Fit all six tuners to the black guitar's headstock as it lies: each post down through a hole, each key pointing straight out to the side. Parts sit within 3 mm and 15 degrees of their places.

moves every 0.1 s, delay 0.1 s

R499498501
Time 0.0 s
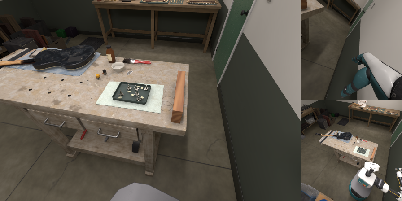C546 R634602292500600500540500592096t515488623i521606624m504606625r487607622l472604602e619570190 E524545

R499496501e500499500
R499489501e498502503
R499481502e496501505
R499474501e497494505
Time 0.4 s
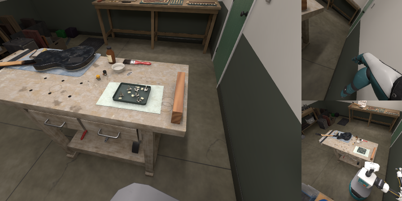C546 R634601292500600500540500592096t515488623i521606624m504606625r487607622l472604602e619572191 E524545

R498471501e497491506
R498474501e497490505
R499477502e497488504
R499479502e497486503
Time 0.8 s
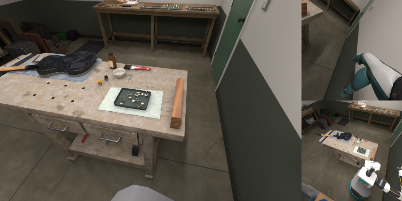C545 R635600293500600500540500592096t515488623i521606624m504606625r487607622l472604602e618579195 E524545

R499478502e498483502
R499482501e498482500
R498490501e498487498
hold
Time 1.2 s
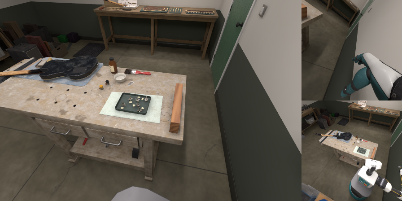C545 R635601294500600500540500592096t515488623i521606624m504606625r487607622l472604602e617583197 E524545

hold
R499499501
hold
hold
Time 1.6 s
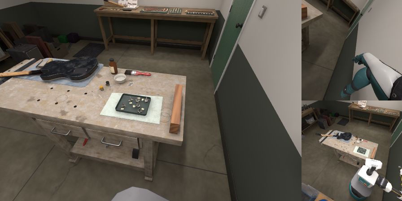C545 R635602294500600500540500592096t515488623i521606624m504606625r487607622l472604602e617582197 E524545

hold
Ri499500500m500490500r500497501
Ri497500500m500466493r500476499l501488505
Ri495500500m501445471r501442481l504457504
Ri495500500m502452457r502441455l507438480
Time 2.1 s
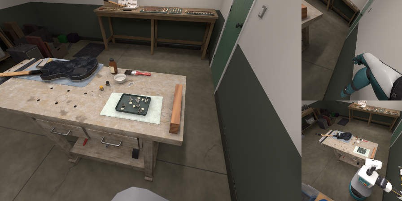C545 R635602294500600500540500592095t515488623i520606624m504592624r487599623l472601604e617582197 E524545

Rm501475462r502464451l505451456
Rr501490469l503479458
Rm501498493l500499477
Rm501499495r501500498l501501495
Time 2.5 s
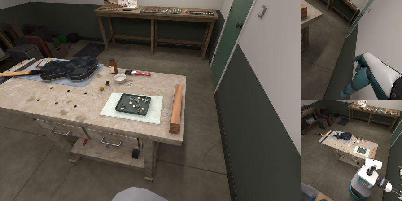C545 R635602294500600500540500592072t515488623i515605624m506544579r489540573l478537568e617582197 E524545

Rr501500498l501500498
Rl501500498
Rr500500498
Rr500500498 E497500
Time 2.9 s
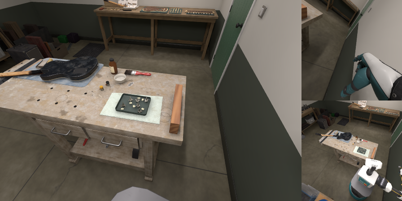C545 R635602294500600500540500592072t515488623i515605624m507543574r490539569l479539561e617582197 E524545

Rr500500498 E480501
E450503
E416506
Rr500501499 E392508
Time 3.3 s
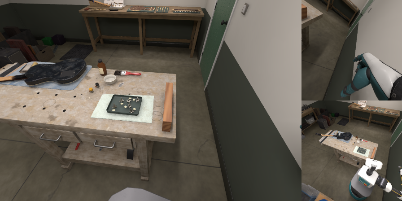C546 R621602317500600500523500597072t515488623i515605624m507543574r490539567l479539560e621582218 E513546

E383508
E392507
E417505
hold
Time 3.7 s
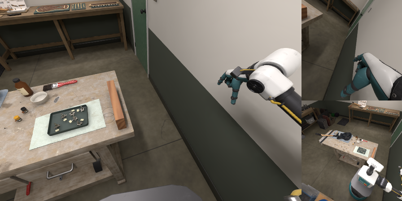C548 R568601363500600500477500597072t515488623i515605624m507543574r490540566l479539560e613581275 E486548

hold
hold
hold
hold
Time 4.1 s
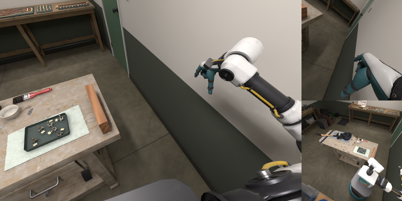C548 R558601368500600500469500595072t515488623i515605624m507543574r490540566l479539560e609581283 E482548

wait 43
R498497501501508502500t500503501i500494501
R498495503502516503500t500512502i500483502
R496498507503520504500t500511501i500484501
R494501512503522505500t500512500i500487500
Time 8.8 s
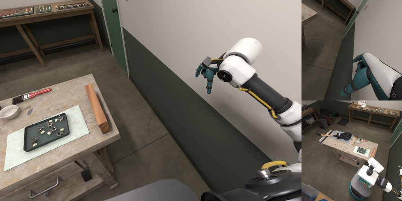C548 R558600369497600502483498599058t515495625i515593625m507543574r490540566l479539560e604589285 E482548

R492506516502523505500t500509500i500488500
R490511519502523505500t500511500i500487500
R489516522502524505500t500512500i500488500
R487522526503526505500t500510500i500488500
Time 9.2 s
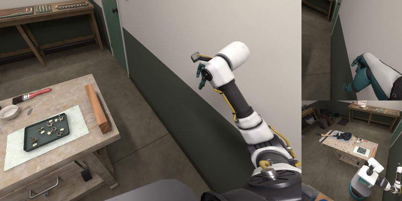C548 R555604376490599507515494599037t515508625i515577625m507543574r490540566l479539560e578610292 E482548

R485528530503529505500t500510500i500488500
R483532532503531505500t500509500i500495500
R482532532504532506500t500510500i500495500
R484531529504531506500t500511500
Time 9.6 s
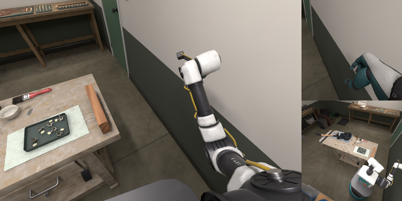C548 R549615389486598516554494584019t515521625i515566625m507543574r490540566l479539560e549618296 E482548

R486529527504531506500t500502499i500495499l500500499
R489523522504530505500t500501500i500499500
R491517516504528505500t500504499i501496499
R494510509504523504500t501512498i502491498m500500498r500500497l500501498
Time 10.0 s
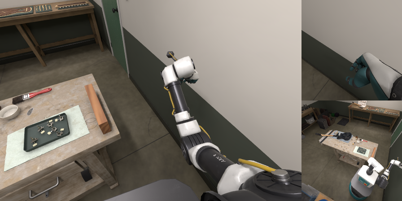C548 R545627399487596526584497553011t515526624i515562625m507543574r490540566l479539559e535615300 E482548

R496504504503518504500t500501500i500501500m500500499r500500499l500500499
R498500501502512503500t500500501m500500501r500500501l500500501
Rt499497501
R499499499
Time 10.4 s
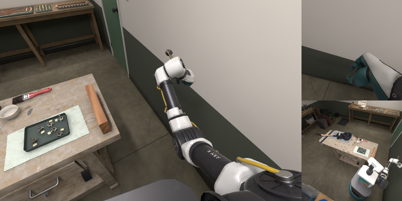C548 R543629402489594532594500534006t515531624i516561625m507543573r490540565l479539559e532613302 E482548

hold
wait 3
R499497498
R499496497
hold
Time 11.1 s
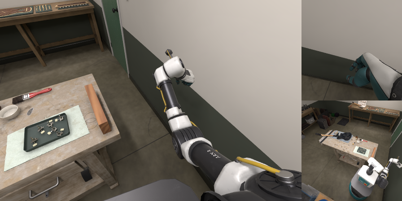C548 R543629402489594533594500533007t515531624i516563625m507543575r490540566l479539560e532613302 E482548

hold
hold
B500502501
B500507503
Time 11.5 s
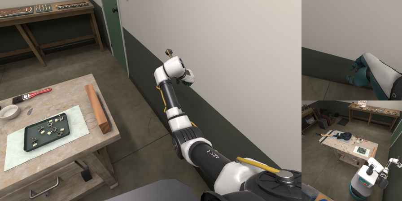C548 R543629402489594533594500533007t515531624i516563625m507543575r490540566l479539560e531613302 E482548

B500515506
B500523510
B499531514
B499539517
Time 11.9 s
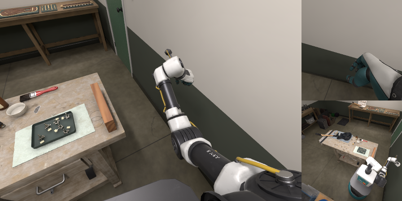C548 R542629401489594533594500533007t515531624i516563625m507543575r490540566l479539560e531613302 E482548

B499546520
B499552523
B498557525
B498560526
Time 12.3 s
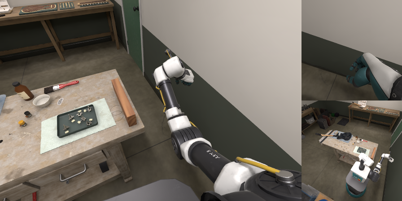C548 R543629401489594533594500533007t515531624i516563625m507543575r490540566l479539560e531613302 E482548

B498563528
B498565529
B498566529
B498565528
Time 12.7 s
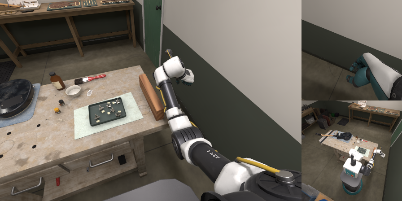C548 R543628401489594533594500533007t515531624i516563625m507543575r490540566l479539560e532613302 E482548

B498564527
B498561526
B498557526
B498552523
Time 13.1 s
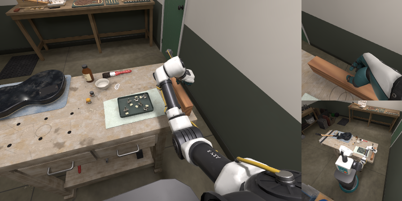C548 R544628402489594533594500533007t515531624i516563625m507543575r490540566l479539560e536613303 E482548

B498547520
B499541518
B499534515
B500526511
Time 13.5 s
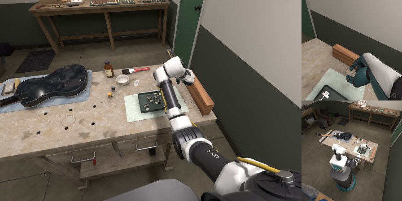C548 R544628402489594533594500533007t515531624i516563625m507543575r490540566l479539560e533613303 E482548

B500517508
B500509504
hold
hold
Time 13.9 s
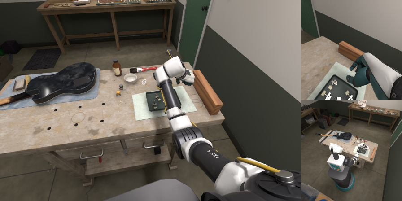C548 R544628402489594533594500533007t515531624i516563625m507543575r490540566l479539560e533613303 E482548

hold
hold
hold
R493511499
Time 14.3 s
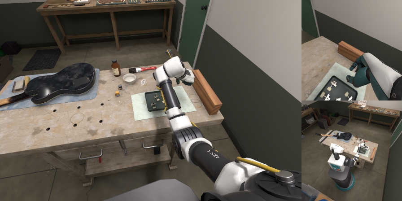C548 R543629402489594533594500533007t515531624i516563625m507543575r490540566l479539560e531613302 E482548

R489525500500499500500
R487533500500498500500
R488530501
R490525500
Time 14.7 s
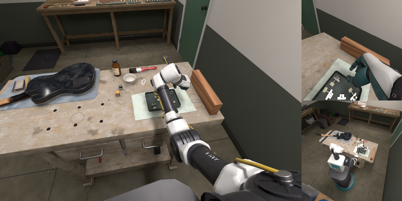C548 R539641402488594532594500535007t515531624i516563625m507543575r490540566l479539560e529615300 E482548

R491518500500499500500
R494509499
hold
hold
